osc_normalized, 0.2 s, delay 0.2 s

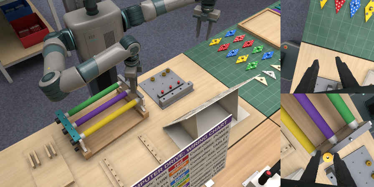R 503 0 1026, 0 0 -100, -80 60 0, 35. L 397 499 1059, 0 0 -100, 87 50 0, 45. Base. Camera 1224 -318 1902, -58 28 -76, 49 87 -6

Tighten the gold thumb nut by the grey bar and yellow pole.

[0.000, 0.000, 0.000, 0.000, 0.000, 0.000, 0.46, 0.000, 0.000, 0.000, 0.000, 0.000, 0.000, 0.29, 0.000, 0.000, 0.000]
